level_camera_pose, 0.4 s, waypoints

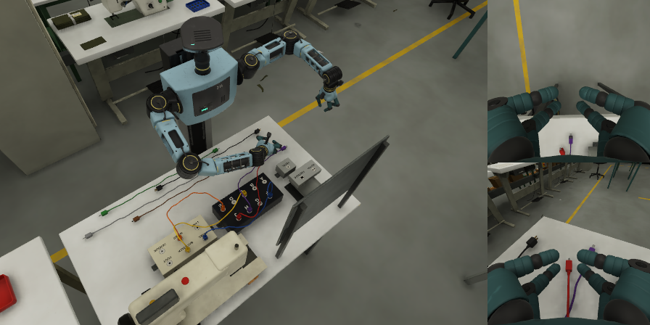R 203 1210 935, 38 51 77, 90 0 -44, 20, tips 19 -19 109, 19 18 108, -19 21 131, -19 -21 131. L 490 1125 1126, 16 98 12, 58 0 -81, 24, tips 19 20 109, 19 -20 109, -19 -20 131, -19 20 131. Base. Camera 1306, 5 83 56, 100 -6 0
R551802484538551577590500456020t500500500i500500500m500500500r500500500 L623781532516598512558500419024t500500500i500500500m500500500r500500500 B500500500

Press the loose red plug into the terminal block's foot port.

R554813489540550577589500454021i500500501 L623781532516598511558500419024t500499500
